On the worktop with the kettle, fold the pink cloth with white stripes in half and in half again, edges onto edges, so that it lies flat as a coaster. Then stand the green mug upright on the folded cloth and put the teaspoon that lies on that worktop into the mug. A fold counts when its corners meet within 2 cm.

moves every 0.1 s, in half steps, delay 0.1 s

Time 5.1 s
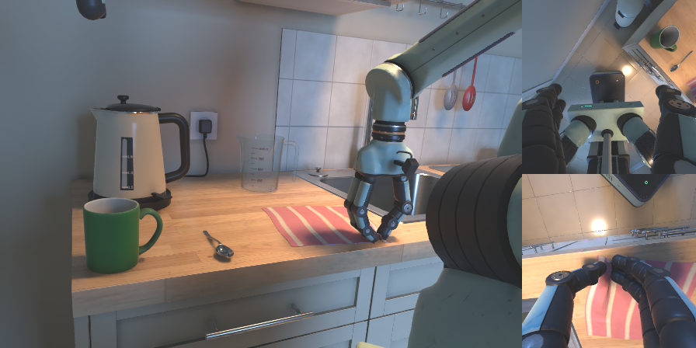C513 R560564433501600500403501476005t500486676i515513678m485513678e609448375 L451481325500600500535500594152t500592677i515409678m485409678e488430246

R493504498t500505500i500495500m500495500
Rt500504500i500495500m500495500
Rt500504500i500496500m500495500
Rt500502500i500495500m500495500
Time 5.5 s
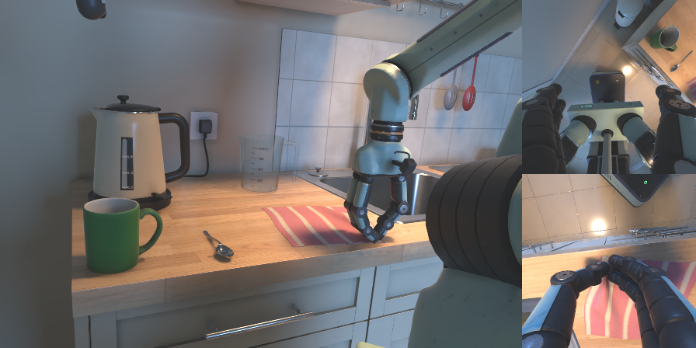C513 R559564432500600500403500476000t500491677i515508678m485508678e608448376 L451481324500600500535500594152t500592677i515409678m485409678e488430246

R500500500t500501500i500499500m500499500
R496480498t500507497i500495498m500495498
R486456496t500513494i500490495m500490495
R468438491t500516492i500487494m500488494
R450434485
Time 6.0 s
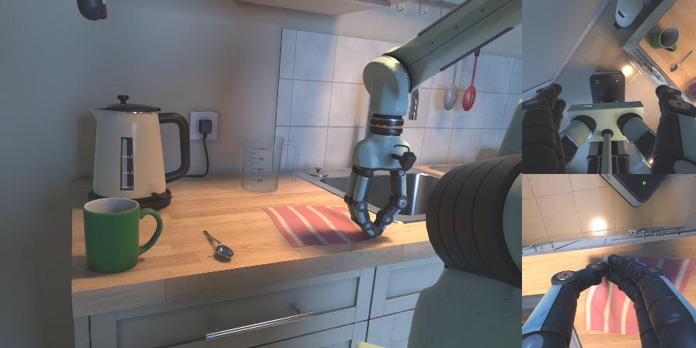C513 R557560432500600500403500476000t500491677i515507678m485507678e608446373 L451481325500600500535500594152t500592677i515409678m485409678e487430246

R435448482e480486499
R422466480i500489495e468486512
R415488478
R417510477
